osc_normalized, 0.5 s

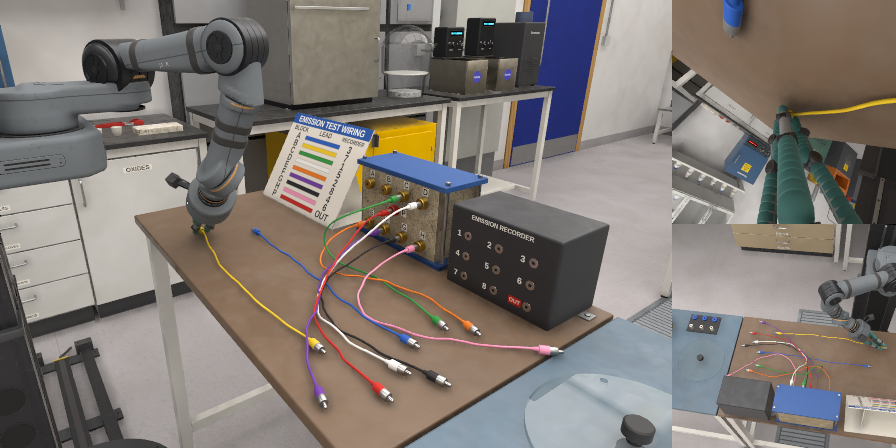R 353 23 27, 8 76 -65, -7 -64 -76, 16. Base. Camera 2 -1072 473, 53 77 -37, 82 -57 0

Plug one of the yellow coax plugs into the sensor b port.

[0.297, -0.331, 0.578, -0.005, -0.008, -0.551, 0.99, 0.000, 0.000, 0.000]
